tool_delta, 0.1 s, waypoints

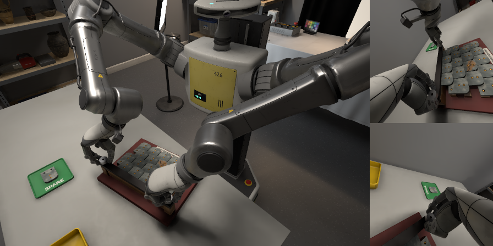R -275 506 439, 0 100 1, -100 0 4, 18, tips 16 34 134, 26 68 135, 7 68 135, -11 47 60. L -62 506 299, 2 100 0, 100 -2 -4, 18, tips 16 -33 134, 26 -68 135, 7 -67 135, -11 -47 60. Base. Camera 589, -2 64 77, 100 4 0

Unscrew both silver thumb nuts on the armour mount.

R501500500501500475486t500511497i499494499m500497499r500499500 L501500501500500475486t500490497i499507498m499504498r500501500 B500500500
